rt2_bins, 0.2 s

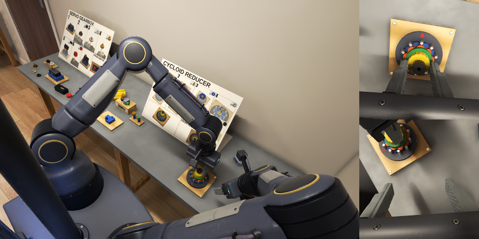R 433 -194 103, 16 45 -88, 94 -35 -1, 79. L 430 -71 72, 0 0 -100, -17 99 0, 33. Base. Camera -13 -326 809, 54 47 -70, 71 -70 8

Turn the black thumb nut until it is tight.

0 128 128 128 128 128 128 73 129 128 127 128 128 176 179 128 128 128
